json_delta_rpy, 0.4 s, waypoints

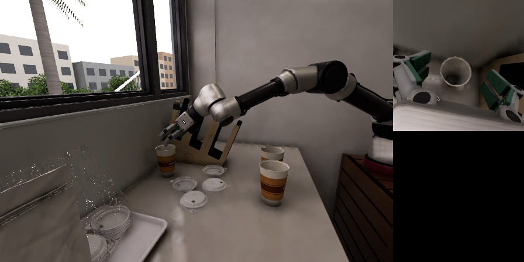R 1135 250 174, 77 -2 -64, -2 -100 0, 112. Camera 764 889 375, 36 -90 -24, -93 -36 -4

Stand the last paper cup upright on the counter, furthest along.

{"arm": {"position": {"x": 30.3, "y": -2.5, "z": -47.8}, "rotation": {"roll": -0.1, "pitch": 0.0, "yaw": -0.1}}}
